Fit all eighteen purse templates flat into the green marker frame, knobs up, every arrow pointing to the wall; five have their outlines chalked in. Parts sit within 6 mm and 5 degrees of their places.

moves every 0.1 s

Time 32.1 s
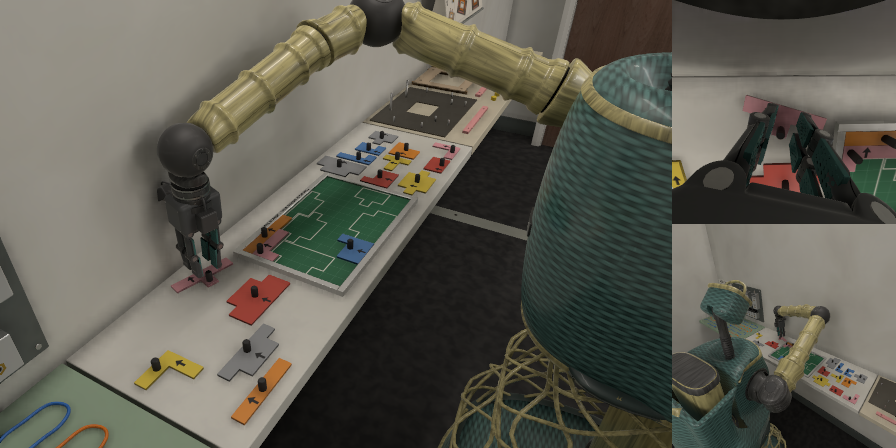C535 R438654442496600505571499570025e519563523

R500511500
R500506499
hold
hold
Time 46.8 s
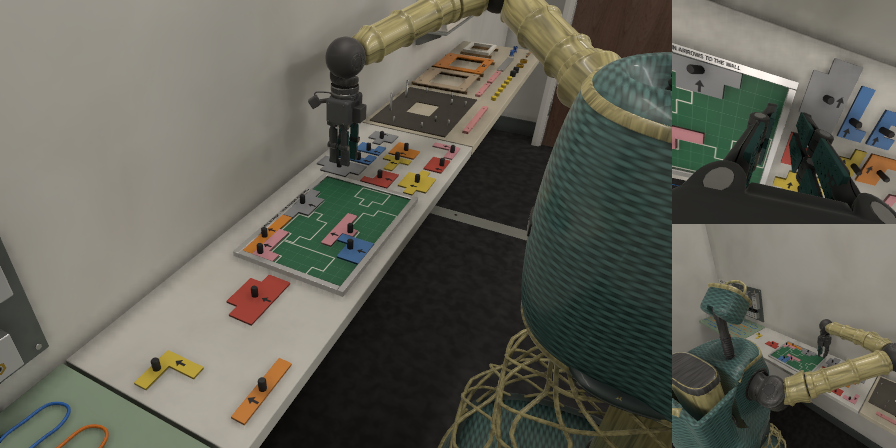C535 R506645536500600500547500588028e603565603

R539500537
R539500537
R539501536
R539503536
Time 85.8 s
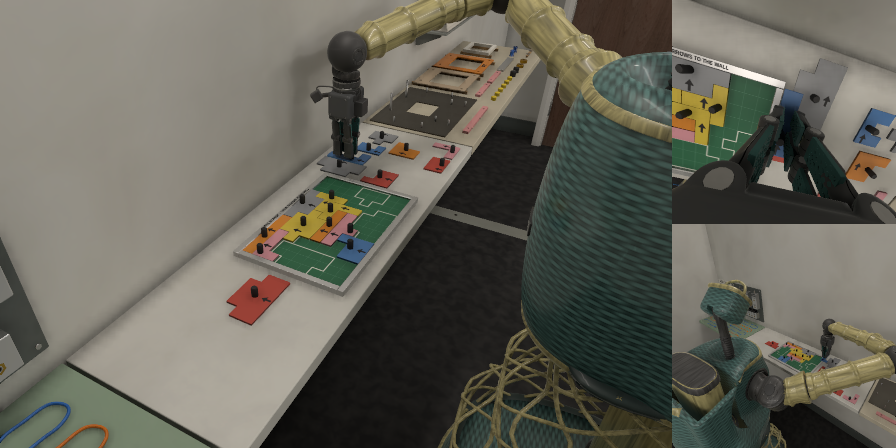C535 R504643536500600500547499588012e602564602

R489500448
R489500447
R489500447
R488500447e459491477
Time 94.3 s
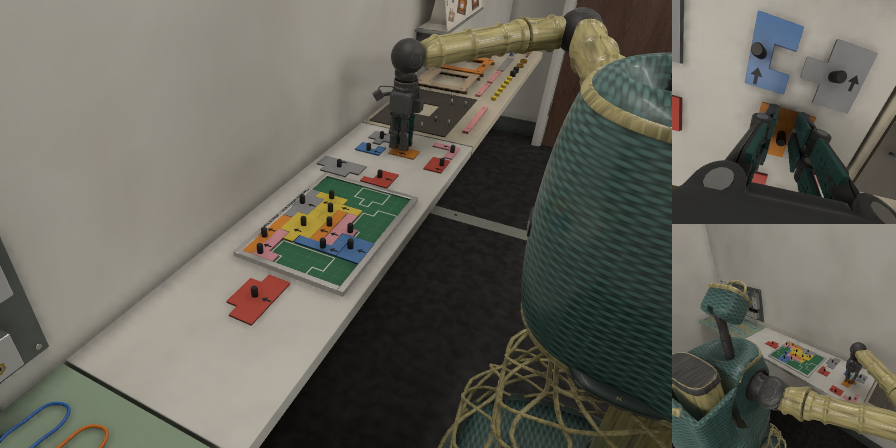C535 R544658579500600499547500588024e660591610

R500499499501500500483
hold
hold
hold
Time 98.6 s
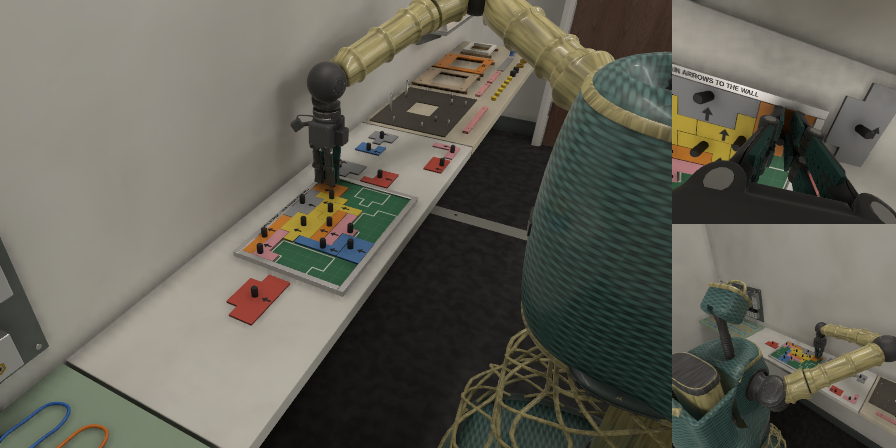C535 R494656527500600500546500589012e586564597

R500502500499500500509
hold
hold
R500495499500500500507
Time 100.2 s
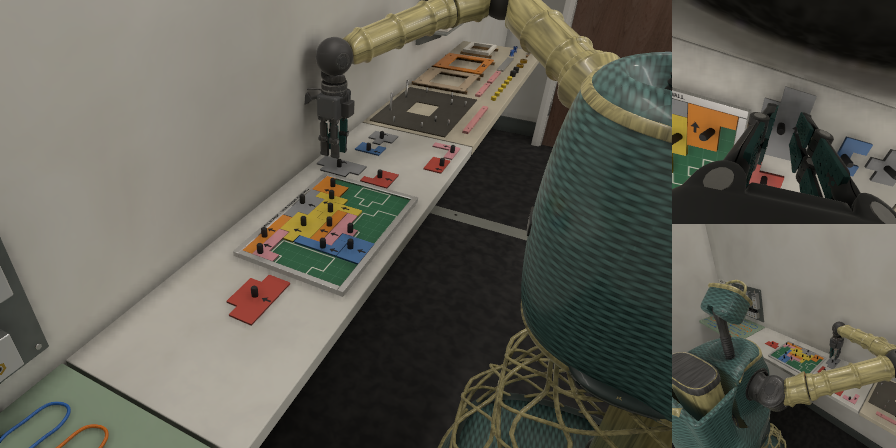C535 R498651555500600500547500588028e605568604

hold
R500500500
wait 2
R500500499
hold
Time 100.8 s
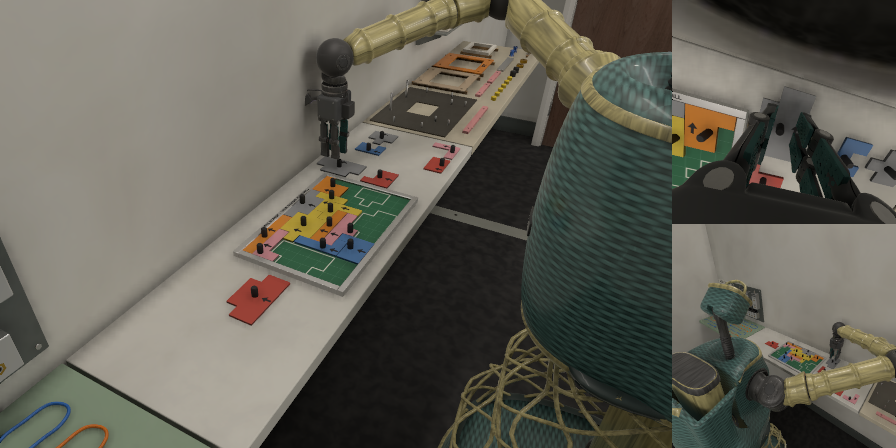C535 R498652555500600500547500588028e605568604

hold
R500506499
R500513498500500500496
R500515499
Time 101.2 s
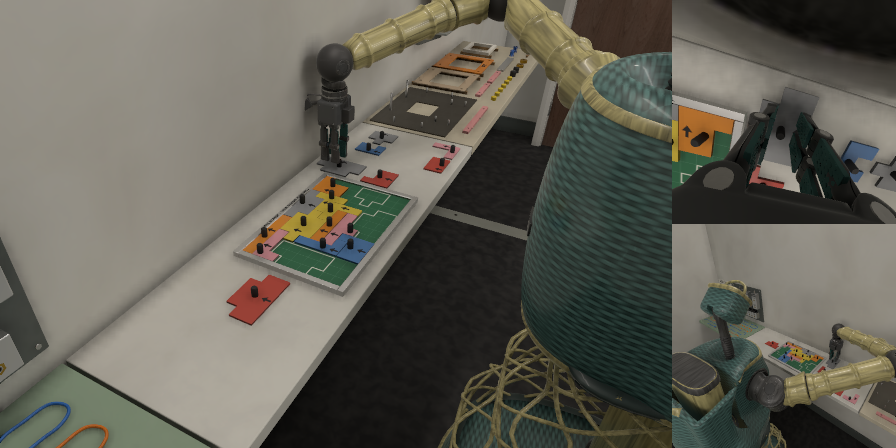C535 R498655554500600500547500588025e604569604

R500511499
R500505499
hold
hold
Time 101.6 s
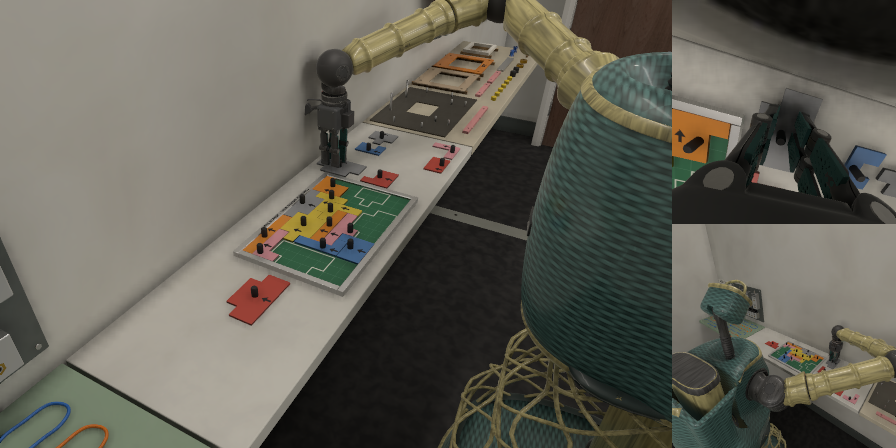C535 R498658554500600500547500588024e603570604

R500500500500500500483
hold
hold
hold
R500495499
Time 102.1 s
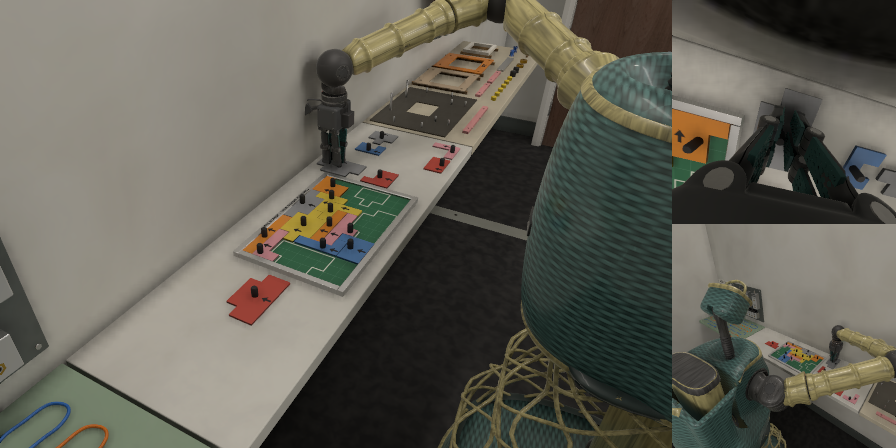C535 R498658554500600500547500588012e603570604

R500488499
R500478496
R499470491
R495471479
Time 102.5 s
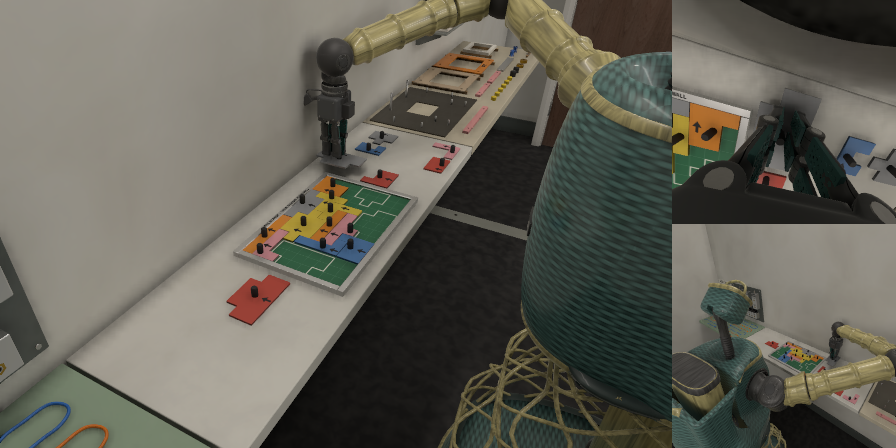C535 R498649553500600500547500588013e604567604

R492480463
R490491452e470489487
R489496449e466491485
R489499449e465492484
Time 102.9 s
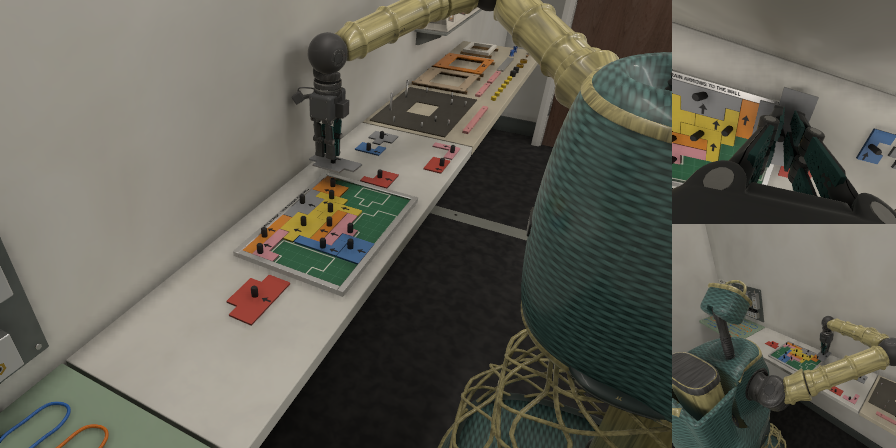C535 R494644534500600501547499588012e593561598

R490500448
R490500448
R489499449
R489499449
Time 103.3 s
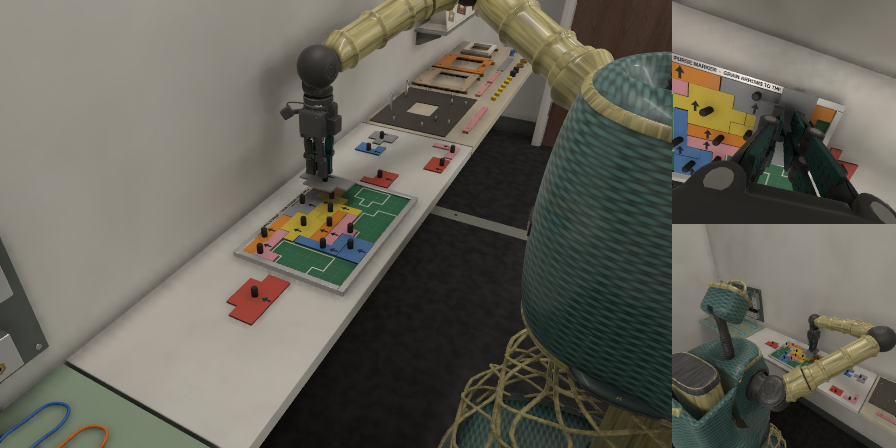C535 R490644515500600501547499588012e577557589

R490499449
R490500449
R489500449
R489500449
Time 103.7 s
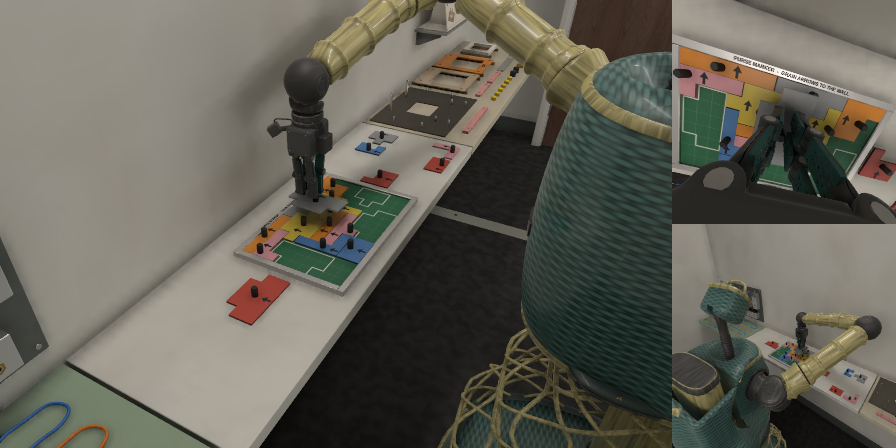C535 R485644490500600501547499588012e561553577

R490499448
R490500449500500500500
R490503451
R491506457
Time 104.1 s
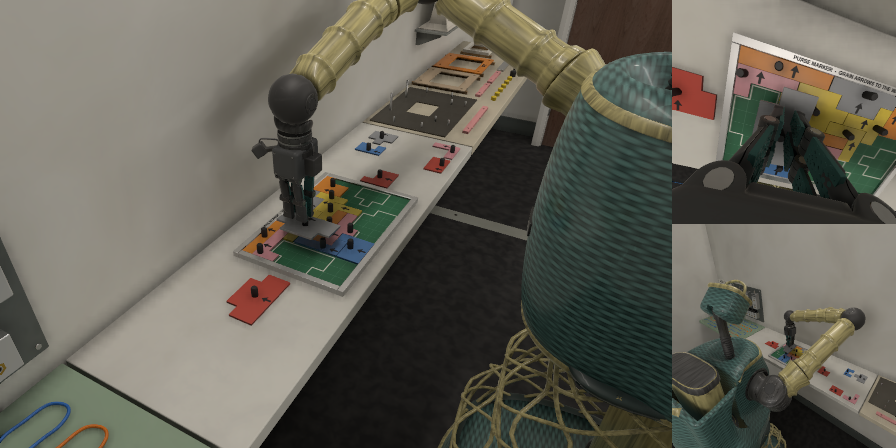C535 R480644468501600501547499588012e546551561

R493508466
R496509478
R498508489
R499505497
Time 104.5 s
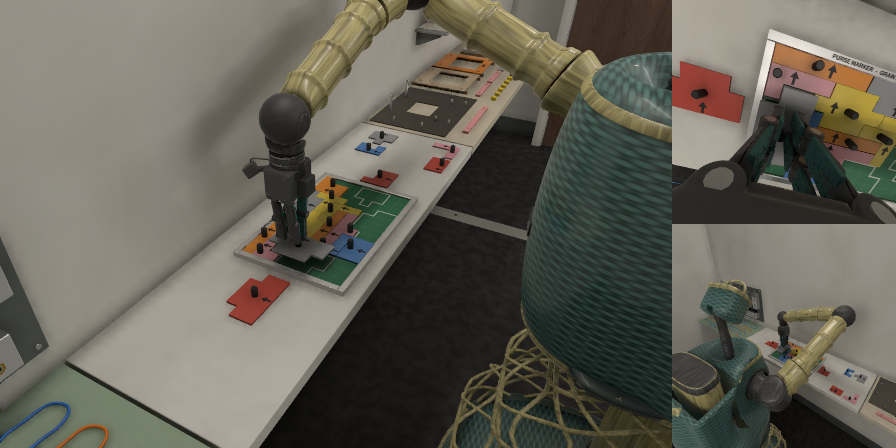C535 R478648457500600501547499588012e539552553

R500502500
hold
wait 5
R501500500
hold
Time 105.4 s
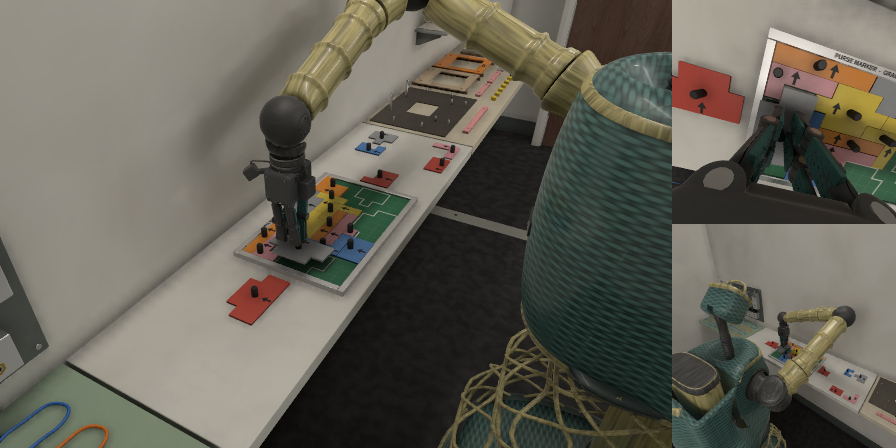C535 R479649457500600501547499588012e539552554

hold
hold
R500505500501500499500
R500509501502499498500
R500511500
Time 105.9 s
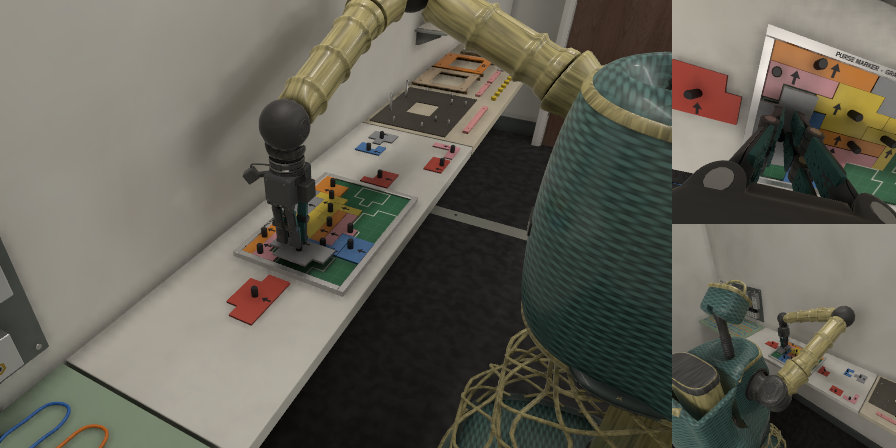C535 R479651458502600502546497589012e538553553

R500509500
R501506500
R500504500
hold
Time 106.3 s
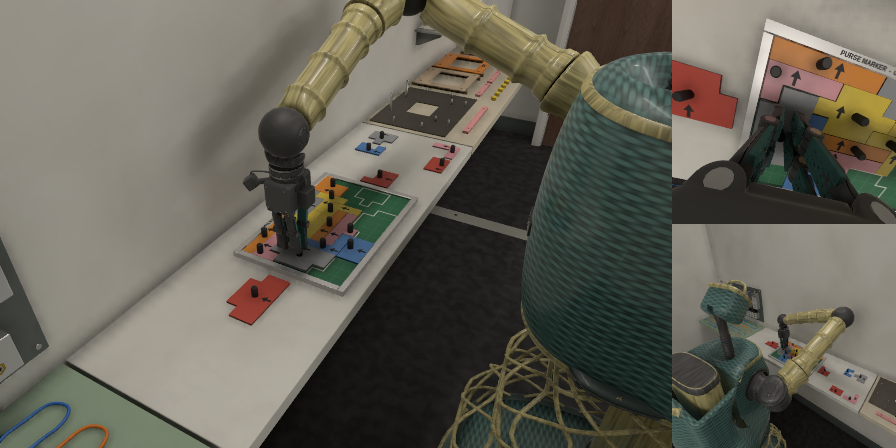C535 R479654458502600502546497589012e537555552

R500501501
R500502501
hold
R500503500
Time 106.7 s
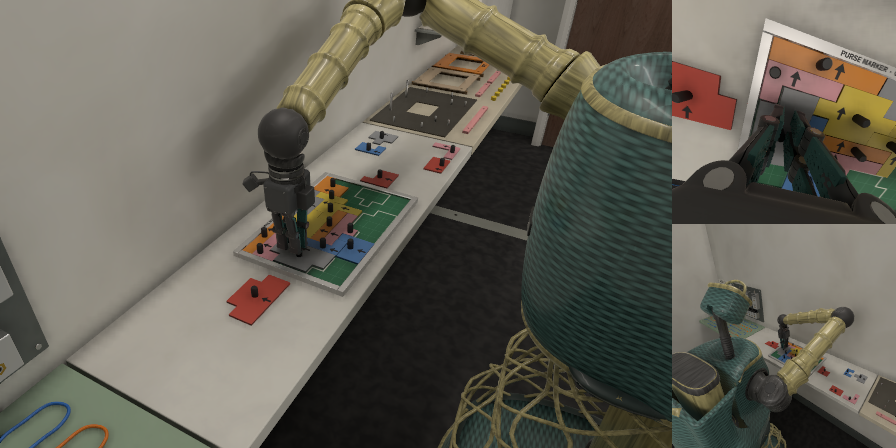C535 R478654458502600502546497589012e537555552

hold
hold
hold
R500496500
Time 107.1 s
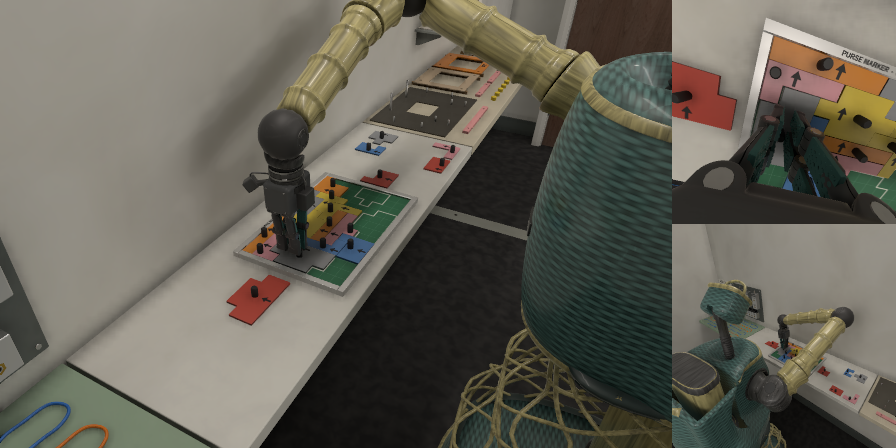C535 R478654458502600502546497589012e537555552

R500491500
R500489500
R500492500
R500496500
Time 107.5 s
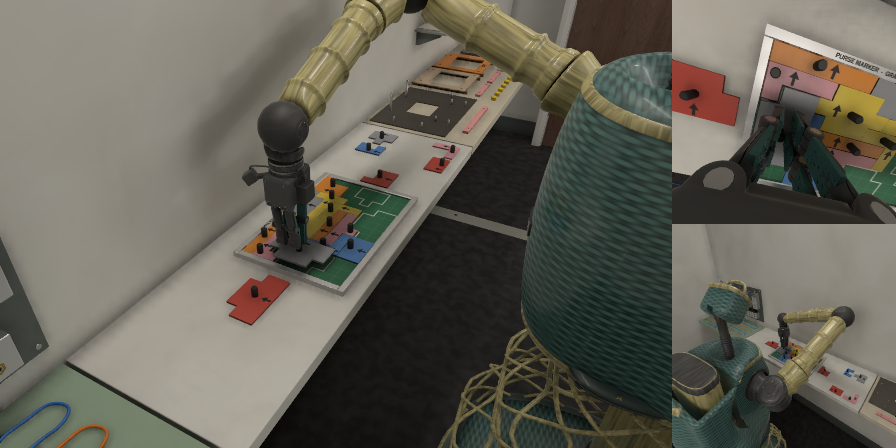C535 R478651458502600502546497589012e538553553

hold
hold
R500499499
hold
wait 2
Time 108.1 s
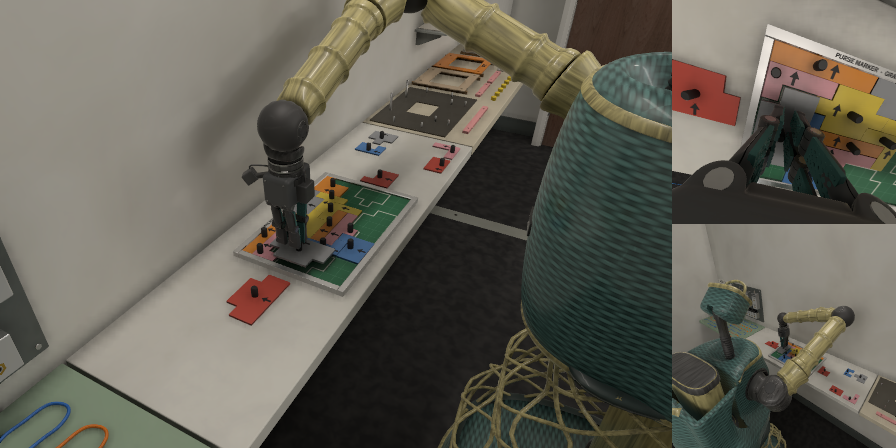C535 R478651458502600502546497589012e538553553

R500505499501500499500
R500510498
R500509498501500499500
R500505499
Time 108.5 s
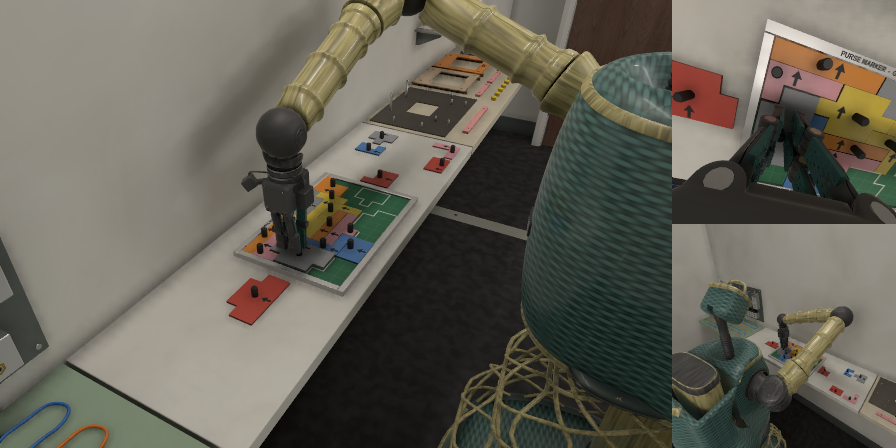C535 R478654457503600504546495589012e537554551

R500502500
R499502501
hold
R500501500
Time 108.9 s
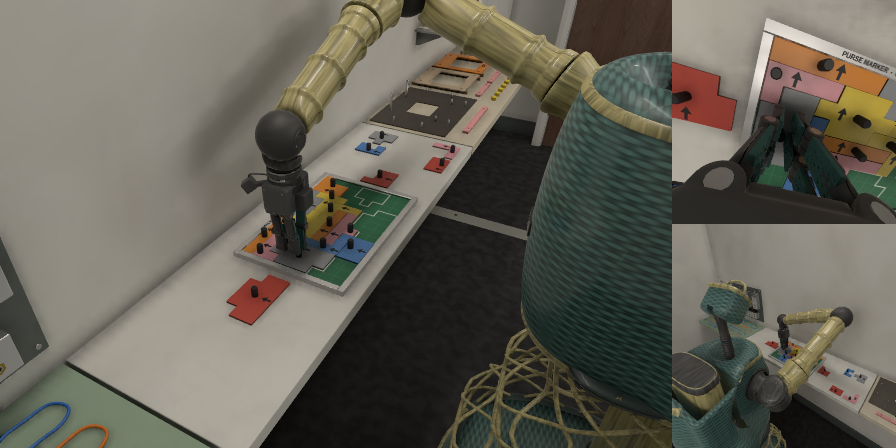C535 R478654458503600504546495589012e536555551

R500502500
hold
hold
R500502500500500500515
R500502500500500500509
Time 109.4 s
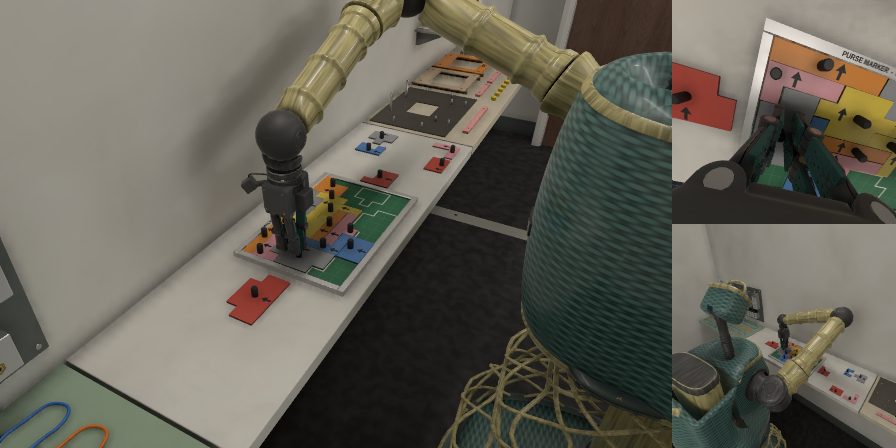C535 R478655458503600503546496589012e537555552

hold
hold
R500498499500500500507
R500492499
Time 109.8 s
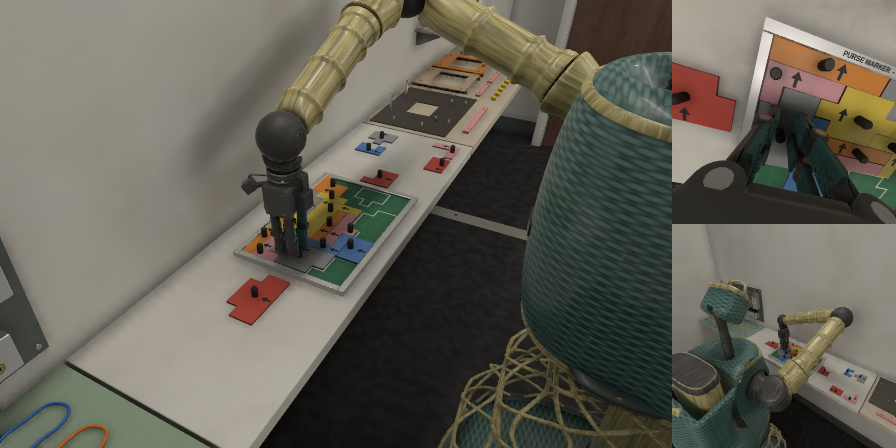C535 R478655458503600503546496589021e536555552

R500485499
R496479493
R490478485
R482485472499500501500
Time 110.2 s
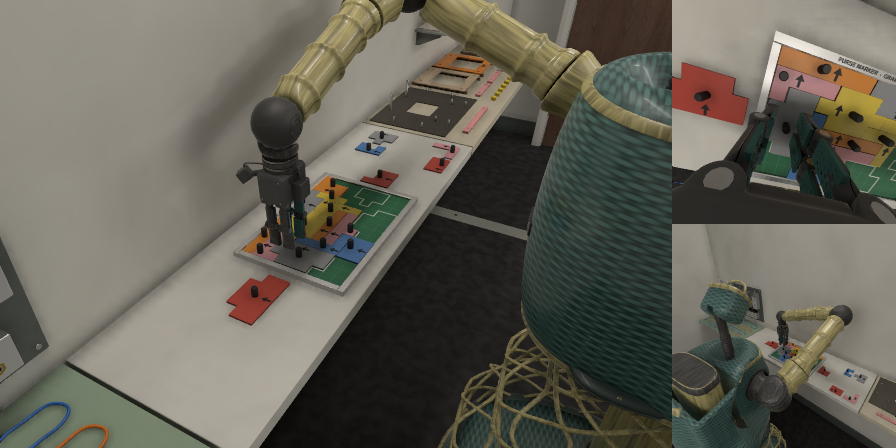C535 R477648456503600503546496589028e536552549

R475494463
R472501459499500501500
R473506460499501502500
R478510466
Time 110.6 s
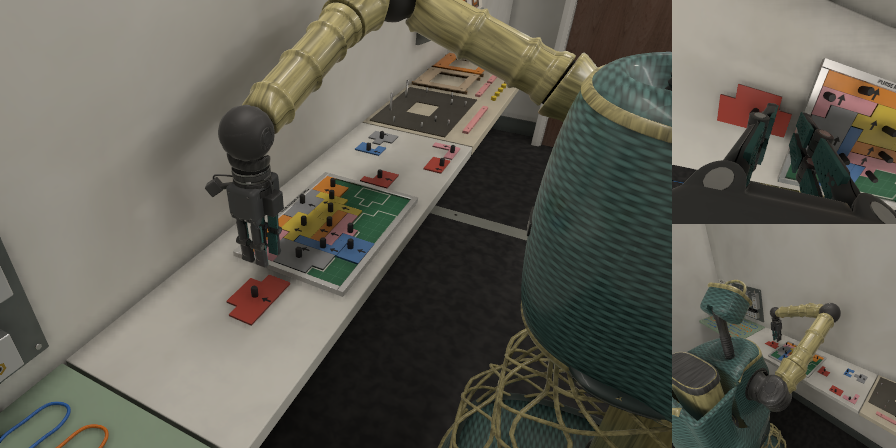C535 R465646438502600502547498588028e527554534

R483512474499500502500
R490513485
R496511494
R499505498
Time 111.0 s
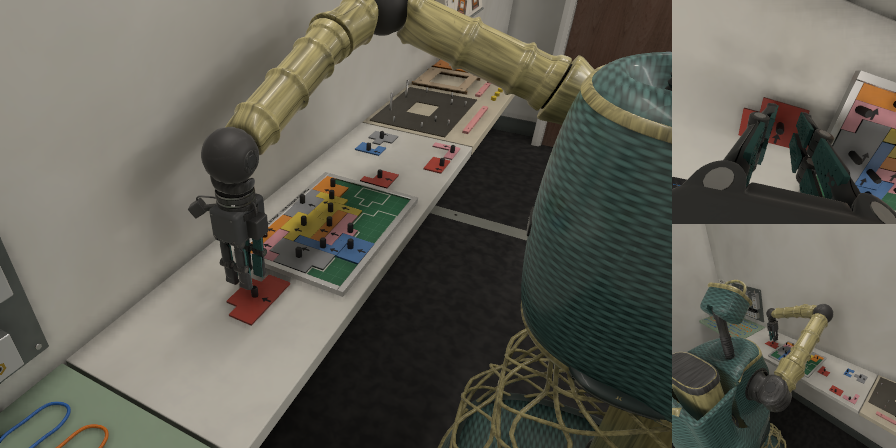C535 R460652430500600501547499588028e522558527

hold
hold
hold
hold
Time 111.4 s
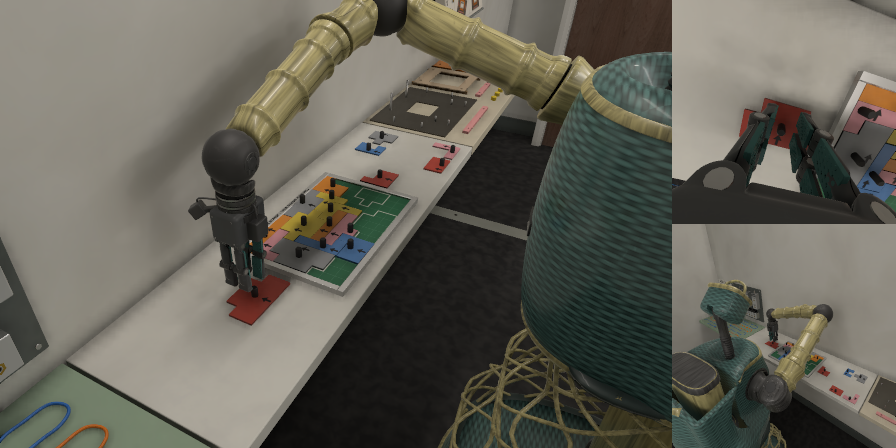C535 R460652430500600501547499588028e522559527

R500507500
R500514500500500500496
R500515500
R500511500
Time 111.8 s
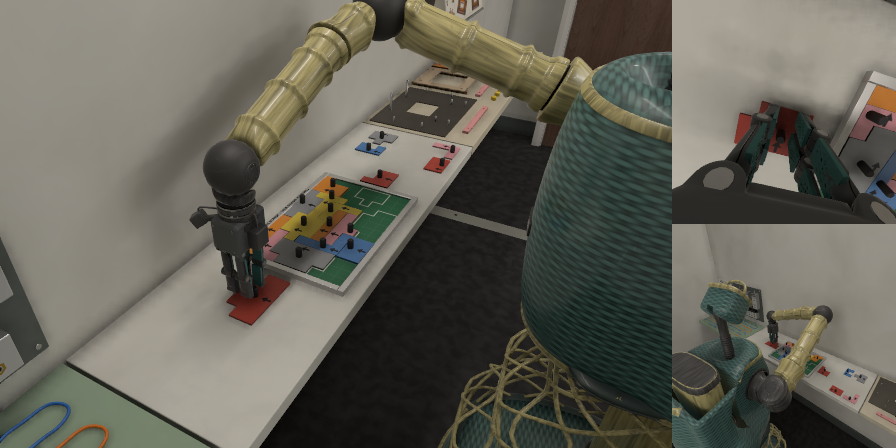C535 R460656430500600501547499588024e521561527

R501506500
hold
hold
R500499499500500500483
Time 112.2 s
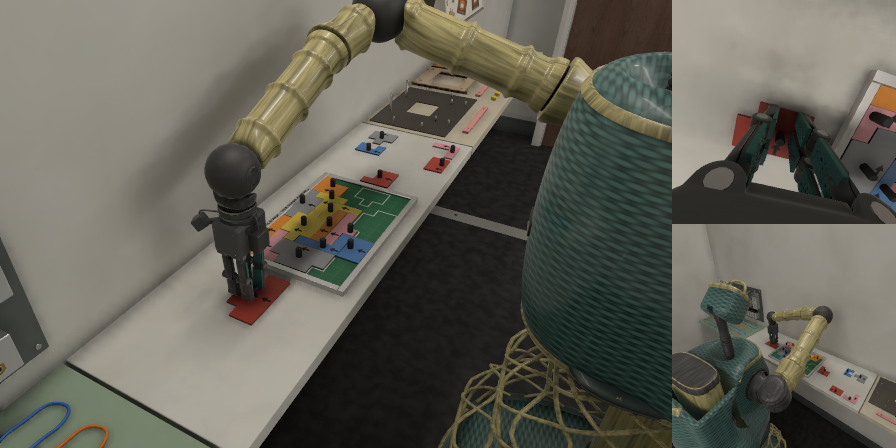C535 R460658430500600501547499588024e521562527

hold
hold
hold
R500498500
R500492500
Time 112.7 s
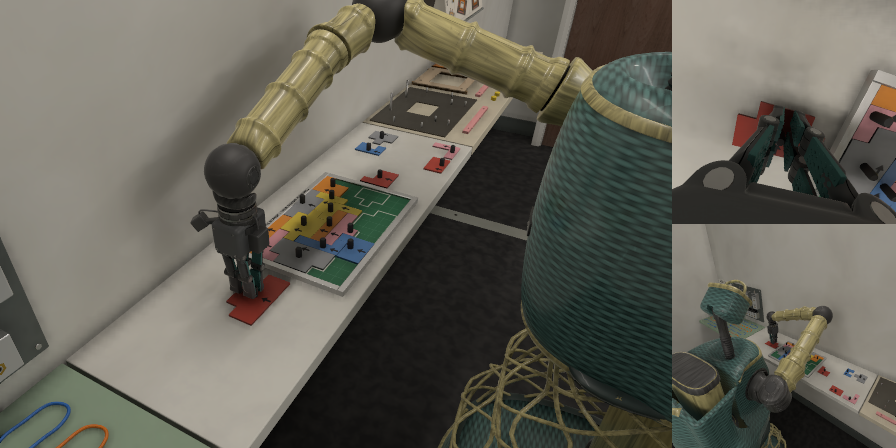C535 R460658430500600501547499588012e521562527

R501483501
R505473505
R511468511
R522474522
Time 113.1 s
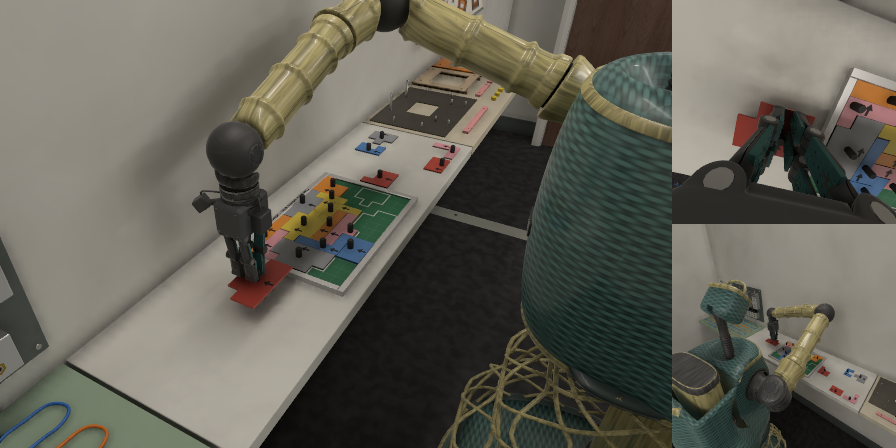C535 R462647433500600501547500588012e524556530

R532485532
R536494537
R537498538
R538500538
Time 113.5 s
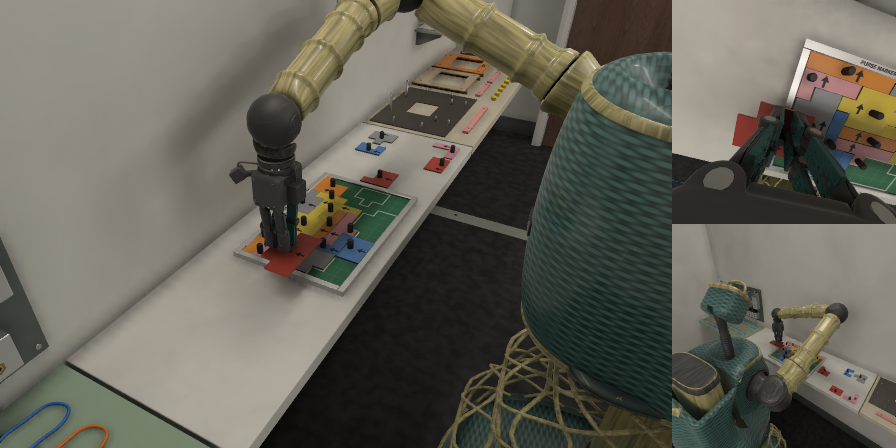C535 R475643445499600500547500588012e535551547

R539500539
R539501539
R538501539
R538500538
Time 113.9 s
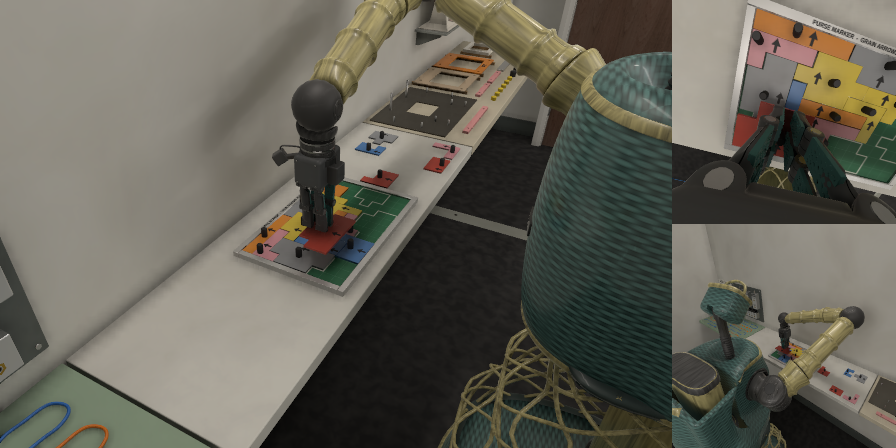C535 R493644464499600500547500588012e550549564

R538500538
R538502538
R535505536500500499500
R529508529
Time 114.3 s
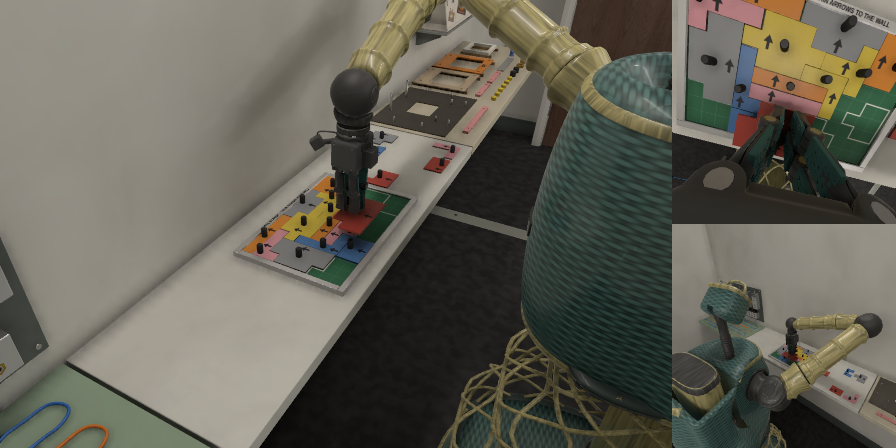C535 R509644481499600500547500588012e567550580

R522510522
R513509513
R506507506
R502504501
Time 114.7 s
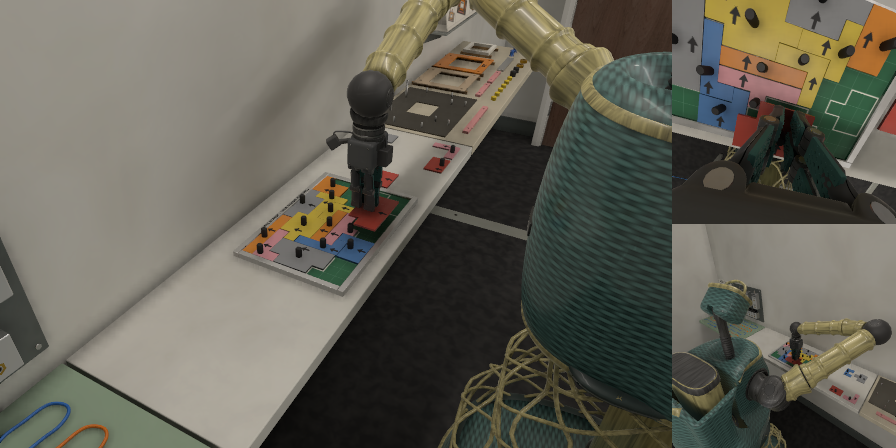C535 R516648487500600500547500588012e574552585

R500502500
hold
hold
hold
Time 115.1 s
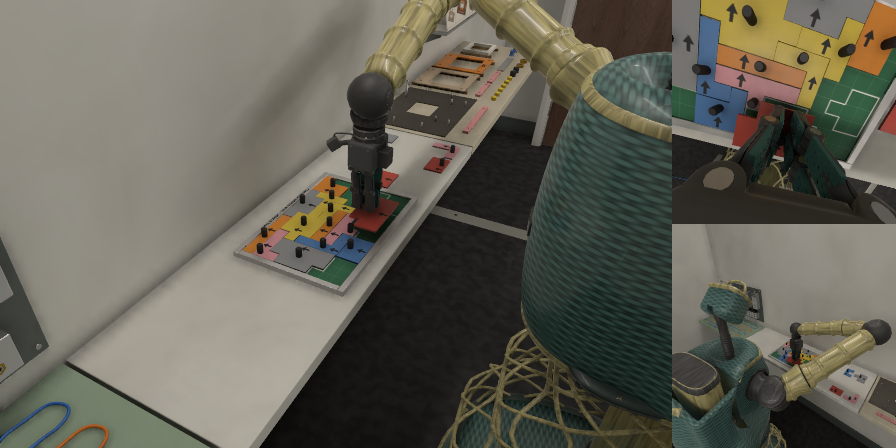C535 R516649487500600500547500588012e574552585

R500508500
R500516501
R500516501
R501511500
